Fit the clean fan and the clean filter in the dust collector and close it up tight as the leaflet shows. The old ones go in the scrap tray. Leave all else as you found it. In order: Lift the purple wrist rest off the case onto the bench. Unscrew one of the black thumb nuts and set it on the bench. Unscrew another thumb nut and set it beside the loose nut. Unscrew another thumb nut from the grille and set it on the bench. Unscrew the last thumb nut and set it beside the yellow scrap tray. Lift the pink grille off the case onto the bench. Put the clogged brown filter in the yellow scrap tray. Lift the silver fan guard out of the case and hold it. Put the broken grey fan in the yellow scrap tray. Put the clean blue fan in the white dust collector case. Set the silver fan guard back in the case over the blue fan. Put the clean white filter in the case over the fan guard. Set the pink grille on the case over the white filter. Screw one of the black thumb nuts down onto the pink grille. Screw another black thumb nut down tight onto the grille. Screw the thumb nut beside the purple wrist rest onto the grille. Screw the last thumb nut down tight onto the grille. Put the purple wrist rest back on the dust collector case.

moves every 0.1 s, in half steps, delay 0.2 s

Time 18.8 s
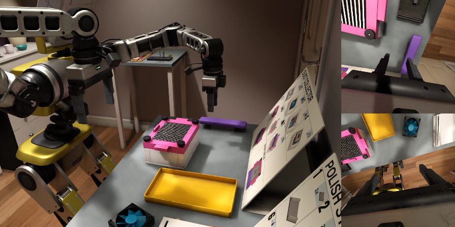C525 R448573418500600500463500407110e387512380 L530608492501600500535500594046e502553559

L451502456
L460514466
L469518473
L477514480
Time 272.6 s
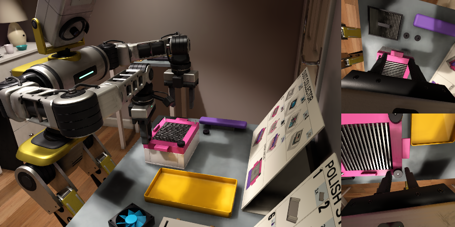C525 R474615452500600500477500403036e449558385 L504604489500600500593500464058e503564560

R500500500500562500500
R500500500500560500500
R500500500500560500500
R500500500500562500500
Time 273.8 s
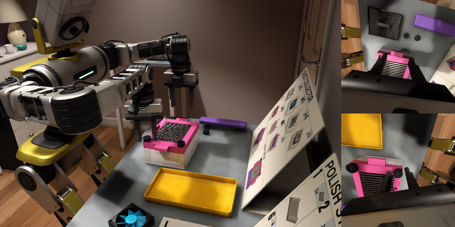C525 R474615452500600500400500506036e448556385 L504604489500600500593500464058e503564560

R500500500500562500500
R500500500500562500500
R500500500500560500500
R500500500500554500500
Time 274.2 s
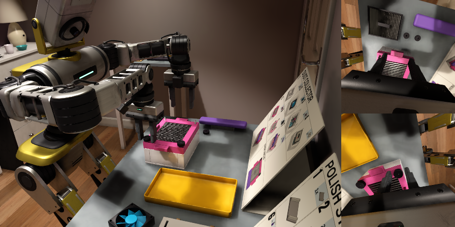C525 R474615452500600500414500550036e448555385 L504604489500600500593500464058e503564560

R499500502500530500500
hold
R500500500500500500500
hold
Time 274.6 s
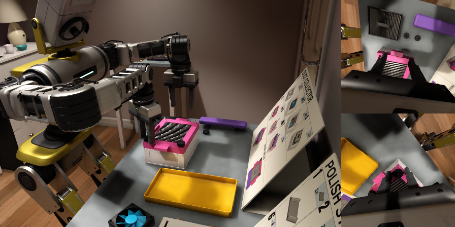C525 R474615452500600500436500577036e448555385 L504604489500600500593500464058e503564560

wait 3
R500500500500500500496
hold
R500500500500500500496
hold
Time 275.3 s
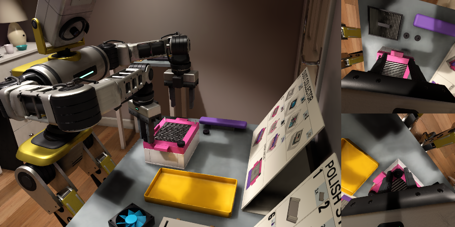C525 R474615452500600500437500578032e448555385 L504604489500600500593500464058e503564560

R500500500500500500496
hold
R500500500500500500496
hold
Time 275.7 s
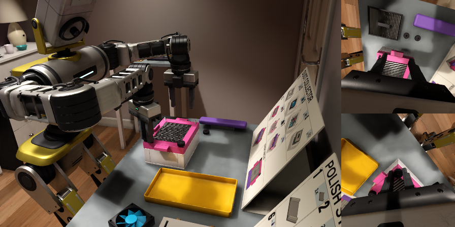C525 R474615452500600500437500578023e448555385 L504604489500600500593500464058e503564560

R500500500500500500496
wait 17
R500500500500490500500
R500500500500460500500
R502500501500434500500
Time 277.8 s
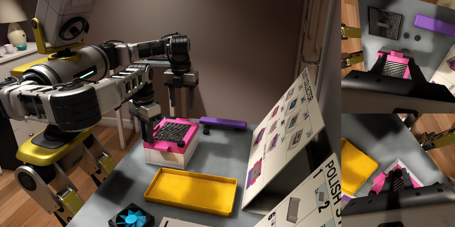C525 R474615452500600500436500577022e448555385 L504604489500600500593500464058e503564560

R502500501500424500500
R500500500500422500500
R500500500500420500500
R500500500500420500500
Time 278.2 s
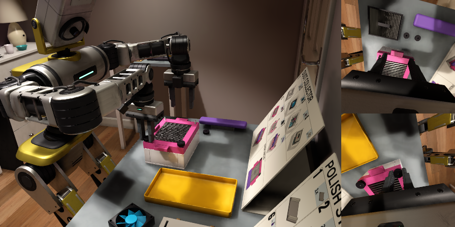C525 R474615452500600500408500539022e448556385 L504604489500600500593500464058e503564560

R500500500500420500500
R500500500500420500500
R500500500500422500500
R500500500500422500500
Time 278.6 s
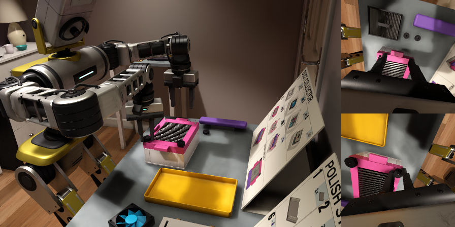C525 R474615452500600500402500480022e449558385 L504604489500600500593500464058e503564560

R500500500500420500500
R500500500500420500500
R500500500500420500500
R500500500500422500500
